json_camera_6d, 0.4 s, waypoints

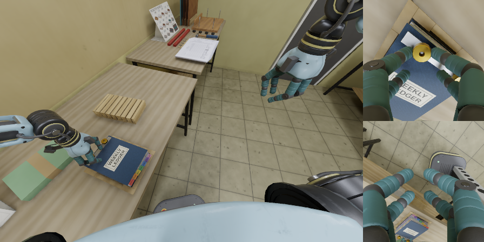R 290 -80 377, 0 60 80, 34 76 -56, 12, tips 18 -21 131, 19 8 131, -19 8 131, -19 -21 131. L -365 142 509, 0 60 80, -31 -76 57, 21, tips 19 17 130, 19 -21 133, -19 -28 131, -19 28 131. Base. Camera 571, 0 -59 -80
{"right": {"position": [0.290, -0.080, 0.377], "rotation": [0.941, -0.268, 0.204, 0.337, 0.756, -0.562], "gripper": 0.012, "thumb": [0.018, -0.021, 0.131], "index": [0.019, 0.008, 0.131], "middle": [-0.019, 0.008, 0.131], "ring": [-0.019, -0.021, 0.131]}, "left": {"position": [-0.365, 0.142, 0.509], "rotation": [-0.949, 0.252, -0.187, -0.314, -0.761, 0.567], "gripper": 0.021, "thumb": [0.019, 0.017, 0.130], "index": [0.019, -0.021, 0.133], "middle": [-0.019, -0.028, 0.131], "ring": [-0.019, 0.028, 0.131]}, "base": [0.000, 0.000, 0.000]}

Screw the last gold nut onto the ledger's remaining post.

{"right": {"position": [0.289, -0.080, 0.377], "rotation": [0.941, -0.269, 0.204, 0.337, 0.756, -0.562], "gripper": 0.014, "thumb": [0.018, -0.021, 0.131], "index": [0.019, 0.008, 0.131], "middle": [-0.019, 0.008, 0.131], "ring": [-0.019, -0.021, 0.131]}, "left": {"position": [-0.363, 0.151, 0.503], "rotation": [-0.972, -0.187, 0.140, 0.234, -0.781, 0.579], "gripper": 0.006, "thumb": [0.019, 0.012, 0.129], "index": [0.019, -0.012, 0.131], "middle": [-0.019, -0.028, 0.131], "ring": [-0.019, 0.028, 0.131]}, "base": [0.000, 0.000, 0.000]}
